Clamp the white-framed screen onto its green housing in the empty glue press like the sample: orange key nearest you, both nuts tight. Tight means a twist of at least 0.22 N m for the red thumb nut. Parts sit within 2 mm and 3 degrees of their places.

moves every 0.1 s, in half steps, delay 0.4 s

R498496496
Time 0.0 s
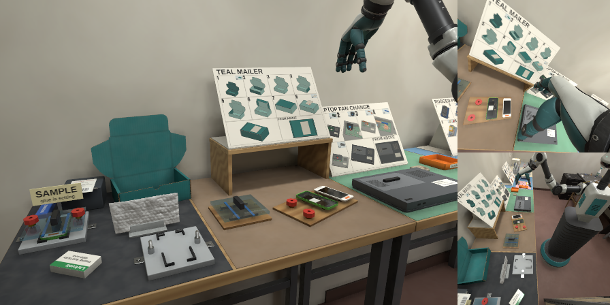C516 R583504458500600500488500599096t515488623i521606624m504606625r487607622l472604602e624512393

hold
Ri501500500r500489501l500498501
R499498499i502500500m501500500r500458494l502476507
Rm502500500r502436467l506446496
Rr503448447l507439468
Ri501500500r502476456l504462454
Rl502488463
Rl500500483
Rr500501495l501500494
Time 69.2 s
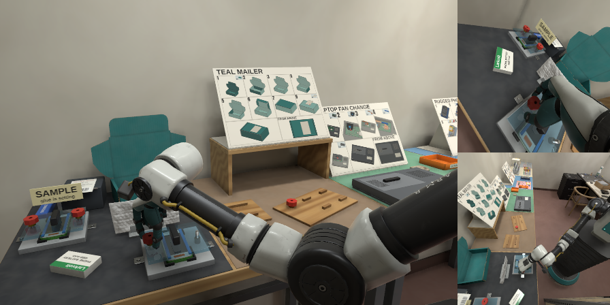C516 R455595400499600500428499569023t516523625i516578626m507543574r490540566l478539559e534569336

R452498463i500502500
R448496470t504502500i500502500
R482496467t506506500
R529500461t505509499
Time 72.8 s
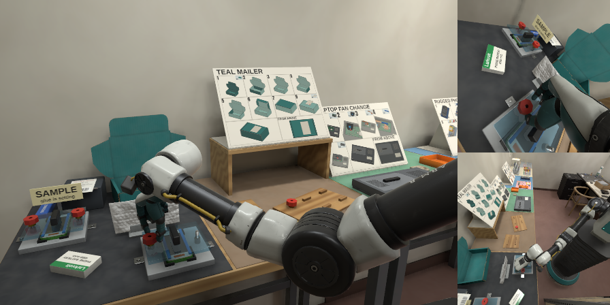C516 R453596405500600500428500570022t511520624i515570625m507543574r490540566l478539559e532565340

R546496519t499501500
R546494530
R550496526t498498500i499496500
R518496531t499499500i499493500
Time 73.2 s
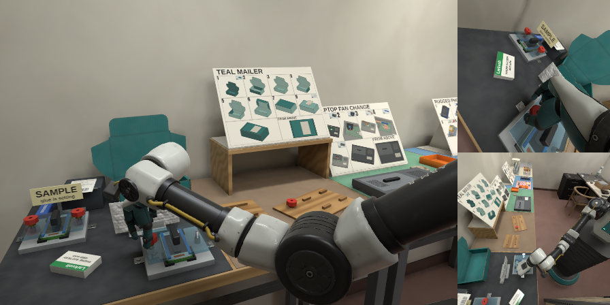C516 R450595398500600500428500570020t516522624i515571625m507543574r490540566l478539559e530566335

R474496539i500492499
R454496514i500496499
R457500476i501500500
R457500462i500502500
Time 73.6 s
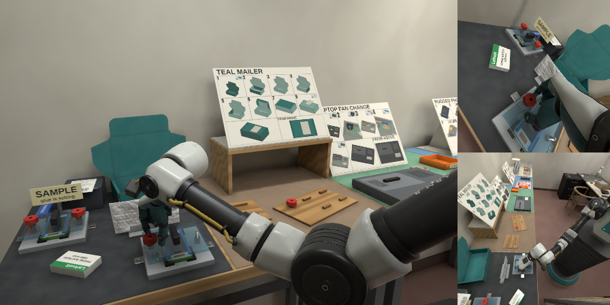C516 R458595401500600500428499570022t515523624i515577626m507543574r490540566l478539559e536570337

R452496466500500500500t505501500
R483498462t507505500
R524498457t507509500
R548500482
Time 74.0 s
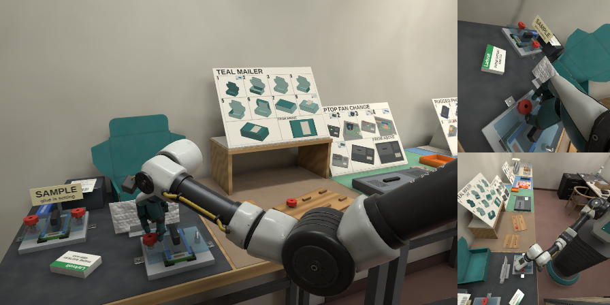C516 R453596405500600500428500570021t511521624i515570625m507543574r490540566l478539559e532565340

R544494517t500501500
R546494533t498499500
R552496530t498499500i499495500
R521498533i499492500
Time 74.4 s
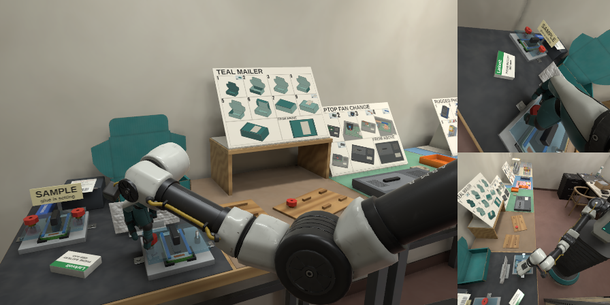C516 R450596398501600500428500570021t516522624i515571625m507543574r490540566l478539559e530565335

R474498536i500491500
R449494513i500497500
R453498474i500500499
R452500460i500502500
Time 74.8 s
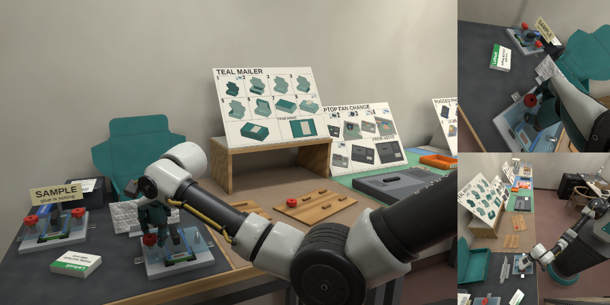C516 R458596401500600500428500570023t515522624i515577626m507543574r490540566l478539559e536570337

R450498466
R479496458t512504500
R520494450t517510501
R538494475t519514501
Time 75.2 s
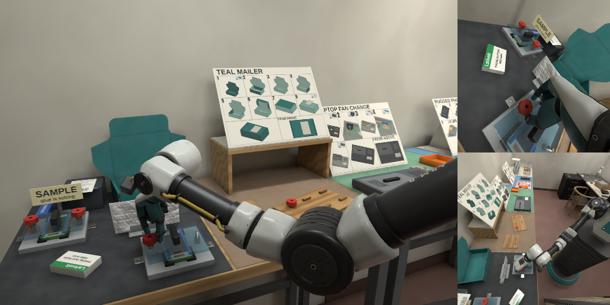C516 R453596405501600500428501570021t510521624i515570625m507543574r490540566l478539559e531564340

R544496520t504504500
R549496535t499499500
R552498527t497497500
R522498532t497498500i499494499
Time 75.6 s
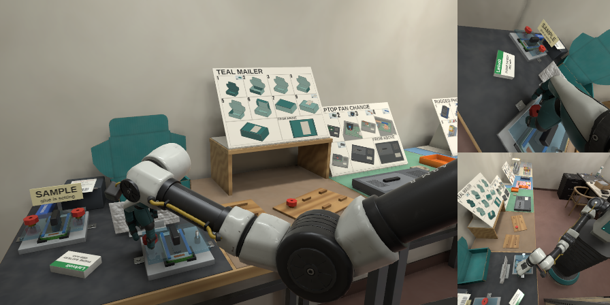C516 R449596398500600500428500569023t514520624i515571626m507543574r490540566l478539559e529565335

R475496535i500492499
R452492510i500497499
R455494474i500500499
R455496460i500501500
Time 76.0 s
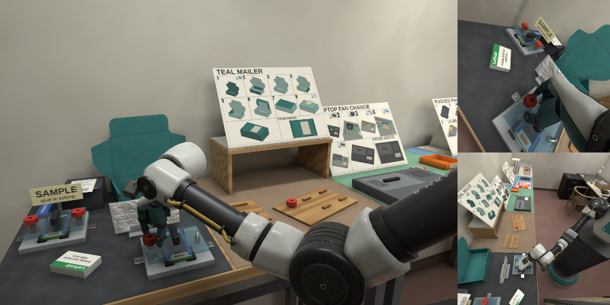C516 R457596402500600500428500570023t517523624i515577626m507543574r490540566l478539559e535570337

R452492469t504503500
R482494461t509506500
R520494450t515511500
R540498475t513512499
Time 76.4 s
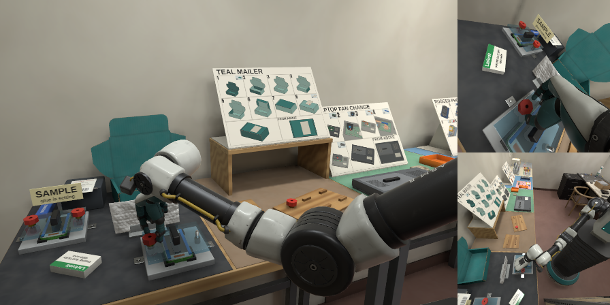C516 R453596404501600500428501570022t511520624i515570625m507543574r490540566l478539559e531565339

R544498517t502502500
R548498534t498499500
R555500530t496493501i499503500
R526502513
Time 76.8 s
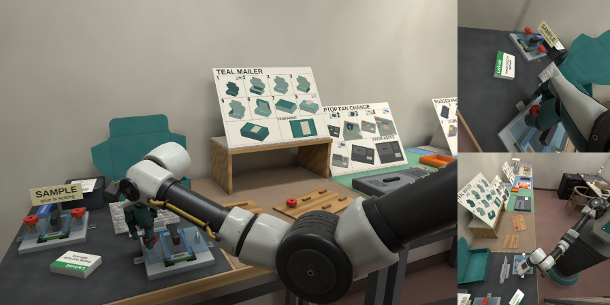C516 R450596398500600500428500569022t515521624i515571625m507543574r490540566l478539559e530565335

R484498499i499496499
R462494494t500498500i500496499
R467494494
hold
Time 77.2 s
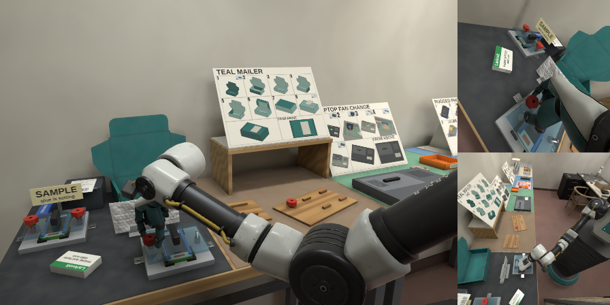C516 R457596401500600500428500569024t516523624i516580626m507543574r490540566l478539559e535570337

Ri500501501
R503496500
hold
hold
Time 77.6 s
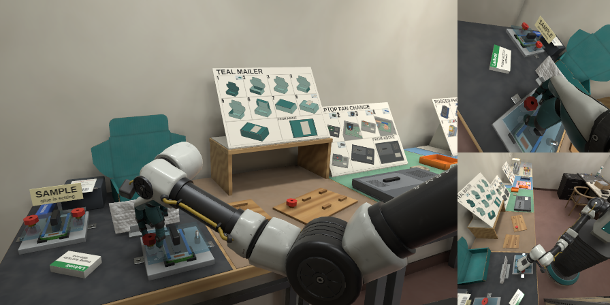C516 R454596401501600500428500570026t515518625i515575625m507543574r490540566l478539559e532567337

hold
hold
R499494499501494501500
R499494499500468500500
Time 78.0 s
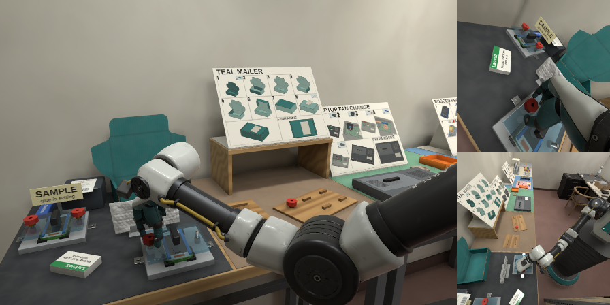C516 R453596401500600500428500570027t515518625i515576626m507543574r490540566l478539559e532566337

R501494499500436500500
R501496499500416500500
R501496499500414503500
R501494499500442503500
R503494497499472501500
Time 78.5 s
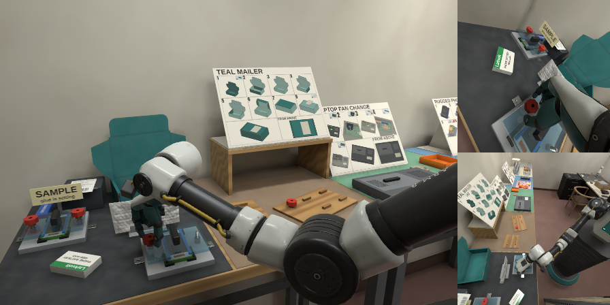C516 R453596401501600500420500560027t515518625i515576626m507543574r490540566l478539559e532566338

hold
Rt500505500i500493500
R500498497
Rt500505500i500493500
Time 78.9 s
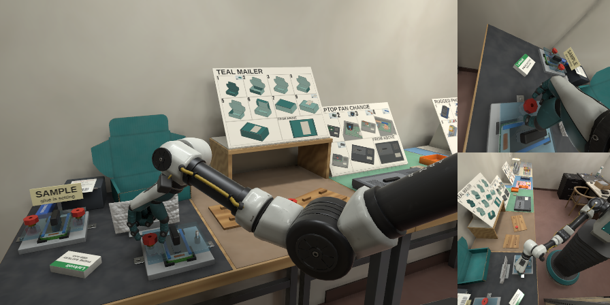C516 R453596402500600501402500519027t515518625i515576626m507543574r490540566l478539559e535564347

Rt500505500i500493500
Rt500505500i500493500
Rt500501500
Rt501512497i502486496m500500499r500500499l501500499
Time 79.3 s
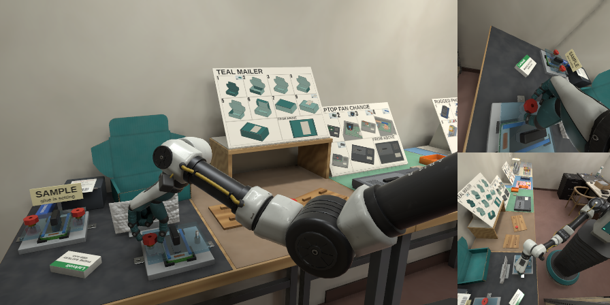C516 R453596401500600500401500517021t515522625i515570626m507543574r490540566l478539559e535564348

Rt502525492i505474490m500500497r500500497l501500497
Rt503534487i506466484
Rm500500497r500500497
Rt503534487i505465484m500500497r500500497l500500498
Rm500500497l500500498
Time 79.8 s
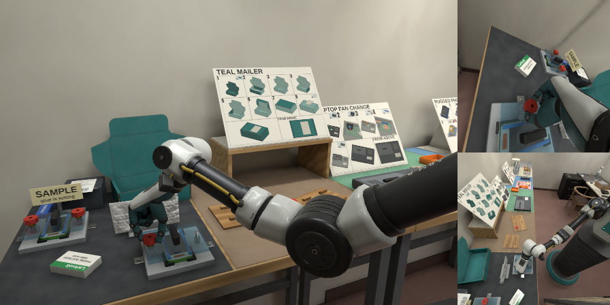C516 R453596402500600500402500517016t515524625i515566626m507543573r490540565l479539559e535563348

Rm500500497r500500497l501501498
Rm500500497r500500497l501501498
R503494497500508500500
R501494496500522500500i507466484m500500497r500501498l500500498
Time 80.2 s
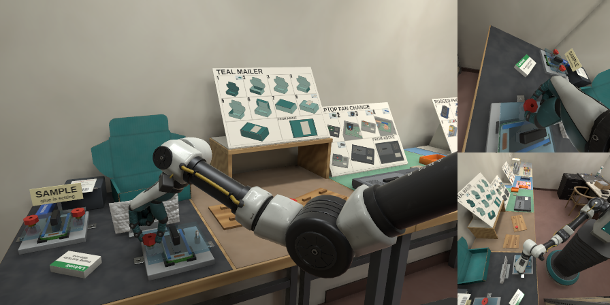C516 R453596402500600500402500518014t516525624i515565626m507544569r490540561l479539556e535564348

R500496497500534500500
R501494499503540500500
R501494499503540500500m500501498r499501499l500501499
R500496500501540499500
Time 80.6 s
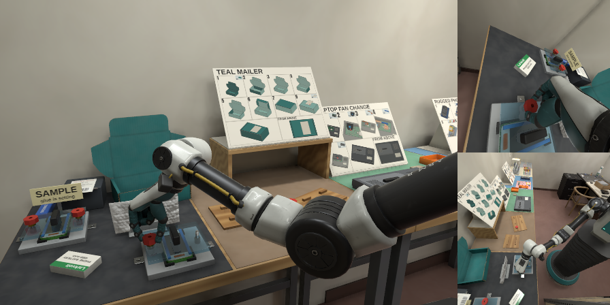C516 R453596401500600500402500520014t515526624i515565626m507544566r490540559l479540553e535564348

R501494501500536500500t511534487r500501499
R501494501500528500500
R504494501501520501500t515535487i506467485r500501499l500501499
R503494500501516499500
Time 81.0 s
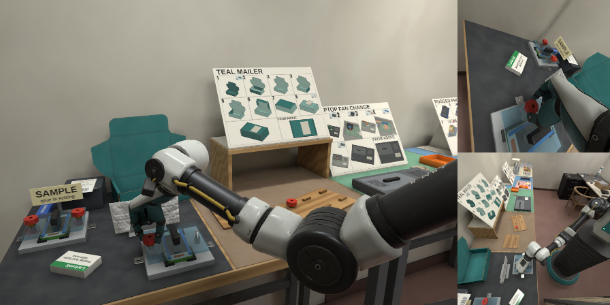C516 R453596401500600500410500544014t509526624i515565626m507544563r490541557l479541552e535566343

R503494500501514499500
R501496499500498500500
Rt516535486i505468485r500501500
hold
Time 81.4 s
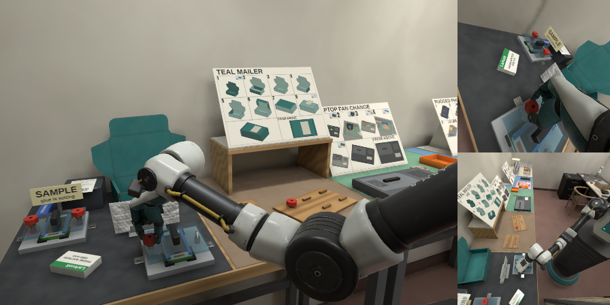C516 R452596401499600500419500558014t508526624i516564626m507545563r490542556l478542551e533566340

Rt516535486
hold
hold
R501496496500508500500t517536486
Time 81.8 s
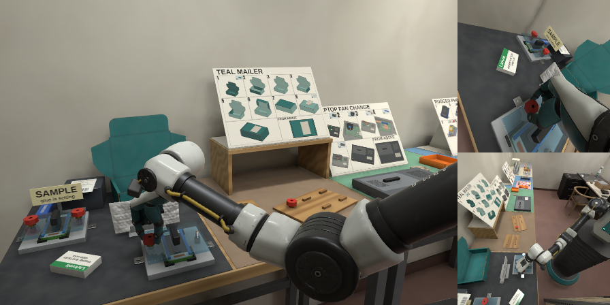C516 R452596401499600500418500558014t509525624i516564626m507545563r490543556l478542551e533567340

R501496496501516501500
R501496496501518501500
R500496497500496500500
Rt518536485
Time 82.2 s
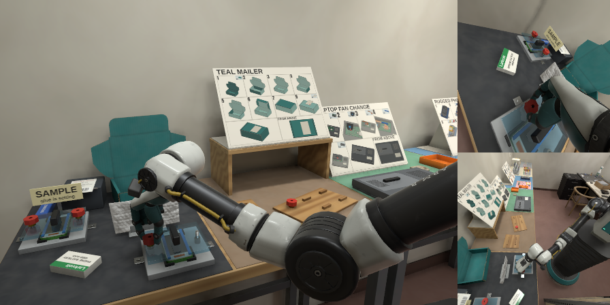C516 R453596401499600500418500558014t510525624i517564626m507545563r490543556l478542551e533566340

hold
hold
hold
Rt512525492i502478492
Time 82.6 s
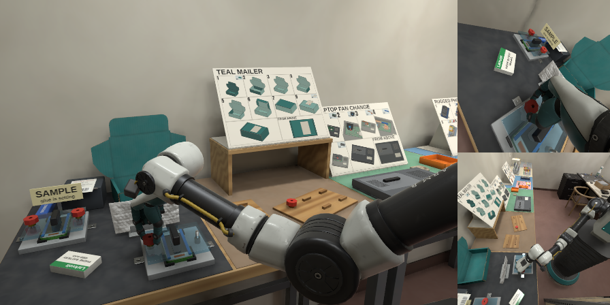C516 R453596401499600500420500560015t511525624i517564626m507545563r490543556l478542551e533567339

Rt503506499i500495499
Rt500498500i500501500
R501496496t501497500i501504500
Rt502495500i500506500m500500501r500500501l500499501
Rt504492500i500511500m500499506r500497503l500498503
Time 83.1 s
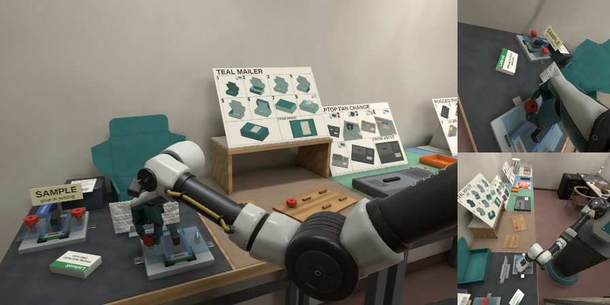C516 R453596401499600500419500559015t512525624i516564626m507545563r490543556l478542551e533566340

Rt503495500i499508500m500498507r500497504l501498505
Rt502498500m500498507r500500505l500499503
Rt501501500m499500506r500500504l501499505
Ri499500500
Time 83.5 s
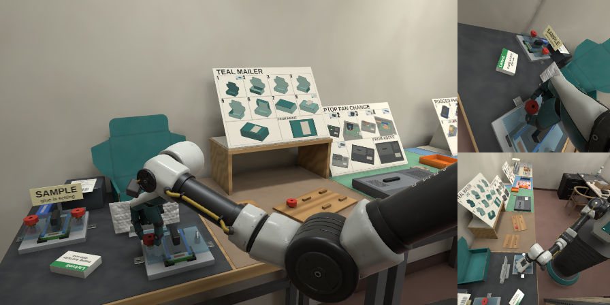C516 R452596401499600499419500559022t512520624i516570626m507545563r490543557l478542551e533566339

R501492499m500501503r500500502l501499504
R500476497r500500502l500500502
R500462497
R500454497r500500502
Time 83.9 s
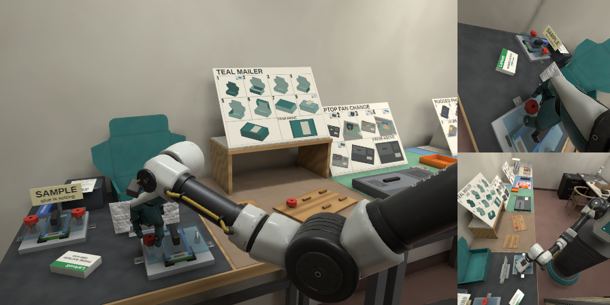C516 R452596401499600500420500559028t515517624i516576626m506543572r490541562l479540557e533567339

R500462497
R500472497r500499501
R501484499
hold
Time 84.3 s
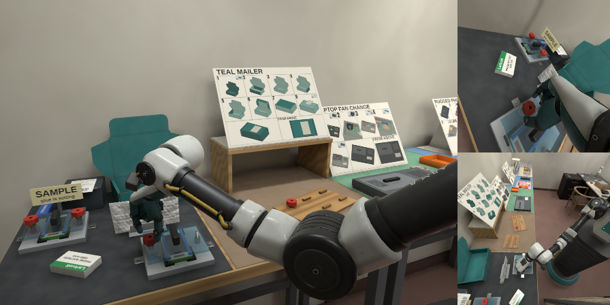C516 R452592401499600500420499559028t515517624i515576626m507543574r490541565l479539559e532566340

R501494499
hold
hold
R529498513500498500500
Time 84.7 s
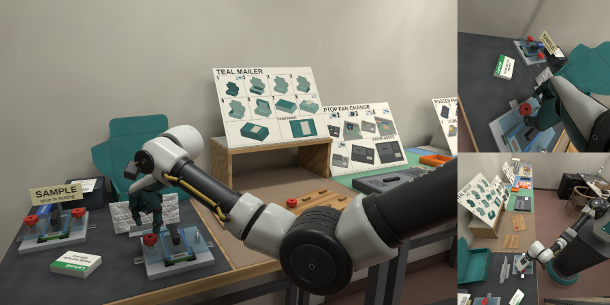C516 R452587401499600500420500559028t515517624i515576626m507543574r490540566l479539560e531564340

R559500534500496500500
R591502556500492500500
R608502566500490500500
R618502573500490500500
R621502573500490500500
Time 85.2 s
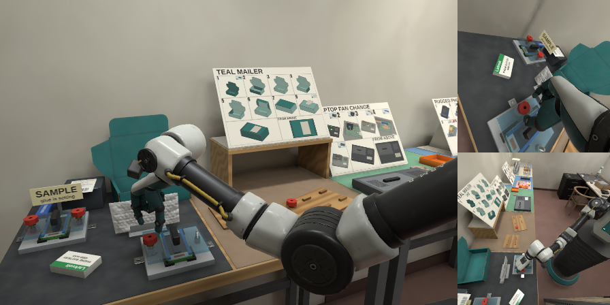C516 R455587403499600500419500559028t515517624i515576626m507543574r490540566l479539560e532565341

R619498572500490500500
R619496572500490500500
R621494570500490500500
R621496570500490500500
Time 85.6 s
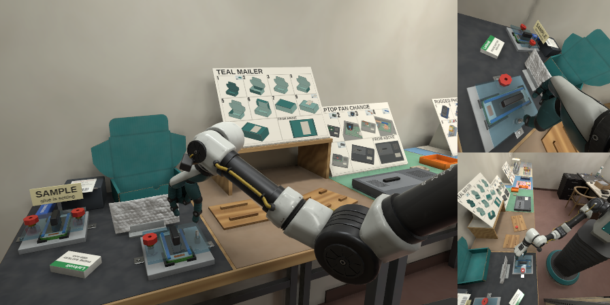C516 R475589416499600500416499554028t515517624i515576626m507543574r490540566l479539560e548570352

R625500572500490500500
R625502575500490500500
R624502576500490500500
R621500576500490500500
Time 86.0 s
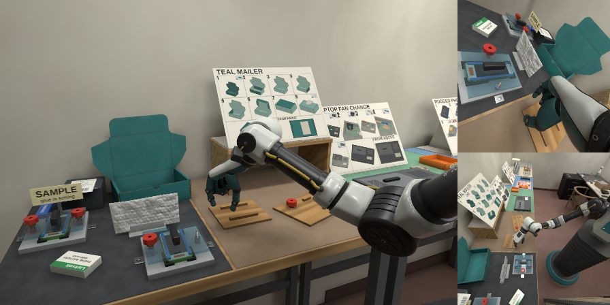C516 R498589430499600500412499548028t515517624i515576626m507543574r490540566l479539560e572569367

R618500576500490500500
R617500575500492500500
R604502565500492500500
R588506550500494500500
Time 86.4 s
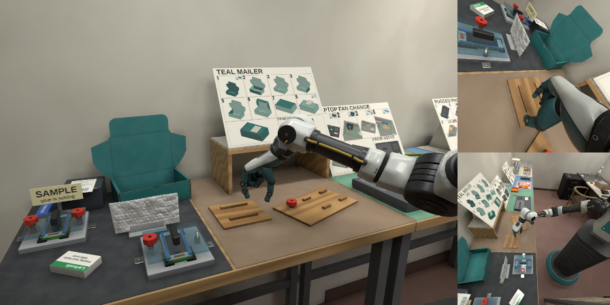C516 R522590445500600500409500542028t515517624i515576626m507543574r490540566l479539560e597557378

R557516530
R527524512501498499500
R506520500
R500510497
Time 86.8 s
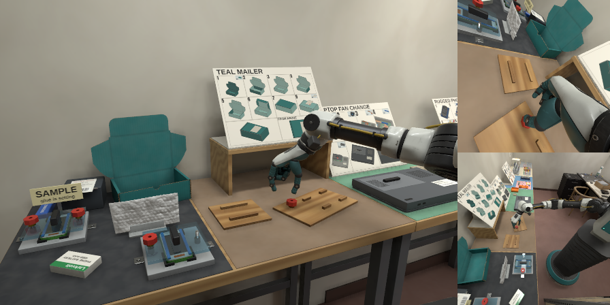C516 R543591459500600500407500537028t515517624i515576626m507543574r490540566l479539560e609543383

R498500496500500500500
hold
R501496496
hold
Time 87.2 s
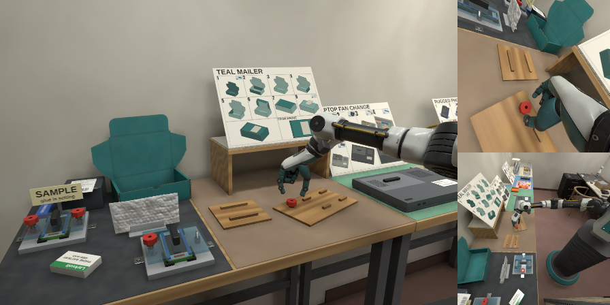C516 R548595462500600500406500535028t515517624i515576626m507543574r490540566l479539560e608542384

hold
R500512497
R501528496
R500536494
R498530496
R500518497
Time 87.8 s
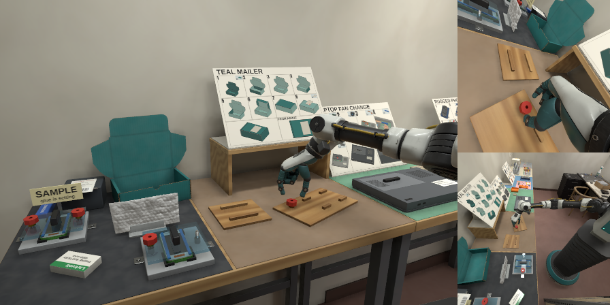C516 R548595462500600500406500535028t515517624i515576626m507543574r490540566l479539560e608542384

R500508497
hold
hold
hold
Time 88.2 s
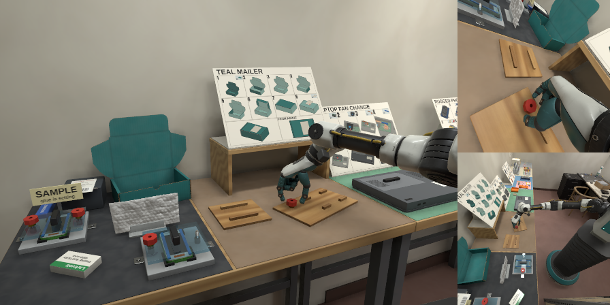C516 R548601462500600500406500535028t515517624i515576626m507543574r490540566l479539560e606546383

Rt500505500i500494500
hold
Rt500505500i500493500
Rt500504500i500493500
Rt500504500i500493500
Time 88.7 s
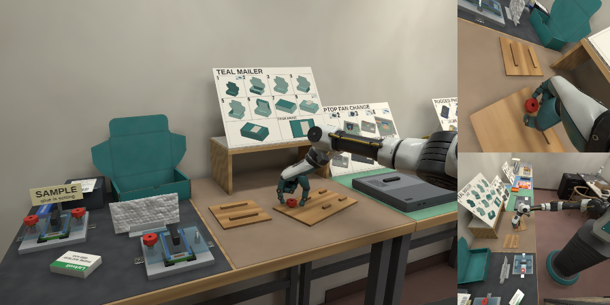C516 R548603462500600500406500535028t515517624i515576626m507543574r490540566l479539560e605547383

Rt500504500i501493500
Rt500502500i501495499
Rt500506499i501492498m500500499r500500499l500500499
Rt501511497i502488496m500500497r500500497l501500497
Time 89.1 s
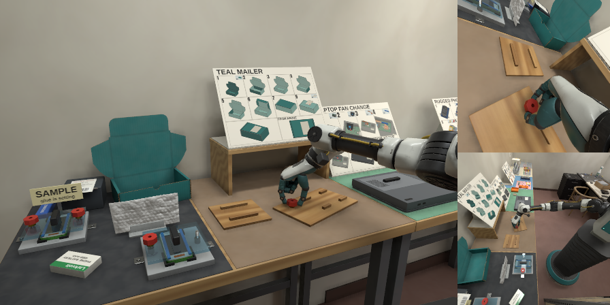C516 R548603462500600500406500535018t515523624i515568626m507543574r490540566l479539560e605547383

Rt501513497i501488496
Rt501514497i501487497m500500497r500500497
Ri501487497m500500497r500500497l500500498
R500490497m500500497l500500498
